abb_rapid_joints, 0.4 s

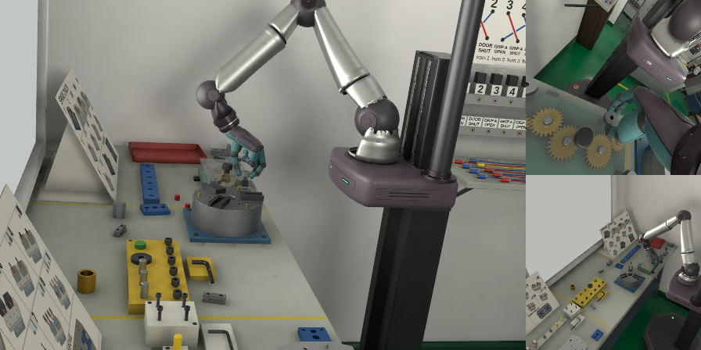R joints 46 44 38 102 -23 82 -163, 364 -122 71, -1 0 -100, -98 22 1, 21, tips 14 29 124, 24 65 126, 6 64 125, -10 42 57, -21 41 51. Torso joints 705. Base. Camera 806 1627 631, -26 -92 -30, -97 23 11
MoveAbsJ [46.4,44.5,38.2,102.4,-23.0,81.7,-163.5], vmax, fine, tool0;
g_MoveTo 20.5;
Set_thumb [14.5,29.2,123.8];
Set_index [23.9,65.3,125.8];
Set_middle [6.4,64.1,125.0];
Set_ring [-9.8,42.1,56.6];
Set_little [-21.2,41.1,51.3];
Set_torso [704.9];
Set_base [0.0,0.0,0.0];

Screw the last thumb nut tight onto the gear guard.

MoveAbsJ [52.4,43.6,35.4,102.1,-8.7,75.6,-148.9], vmax, fine, tool0;
g_MoveTo 6.0;
Set_thumb [17.0,46.2,118.8];
Set_index [22.1,54.0,122.7];
Set_middle [6.0,55.5,121.3];
Set_ring [-9.8,42.2,56.2];
Set_little [-21.0,41.5,50.9];
